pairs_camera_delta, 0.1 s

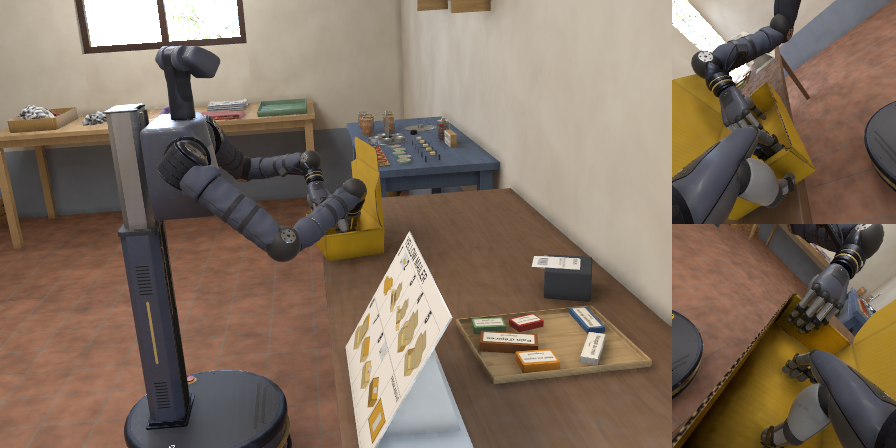R 26 60 2154, 7 95 31, -25 -29 93, 80, tips 15 -1 125, 21 95 126, 4 94 125, -13 97 121, -28 97 106. L -60 -5 2295, 8 97 21, -25 -18 95, 18, tips 16 -38 122, 21 -70 125, 4 -70 125, -12 -84 122, -27 -68 109. Base. Camera 1517, -6 -95 -31

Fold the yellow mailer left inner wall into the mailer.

R: position x=+0 y=+8 z=+1 rotation rx=-0.6 ry=-0.1 rz=+0.4 grip=+2 thumb thumb_x=+0 thumb_y=-1 thumb_z=+0 index index_x=+0 index_y=+0 index_z=+0 middle middle_x=+0 middle_y=+2 middle_z=+1 ring ring_x=+0 ring_y=+0 ring_z=+0 little little_x=+0 little_y=+0 little_z=-1 | L: position x=+2 y=-2 z=+0 rotation rx=-2.5 ry=+0.3 rz=-0.6 grip=-16 thumb thumb_x=+1 thumb_y=-14 thumb_z=-5 index index_x=-1 index_y=+13 index_z=-3 middle middle_x=+0 middle_y=+7 middle_z=-2 ring ring_x=+0 ring_y=+3 ring_z=+0 little little_x=+0 little_y=+2 little_z=+0 | base forward=+0 left=+0 turn_left=+0.0
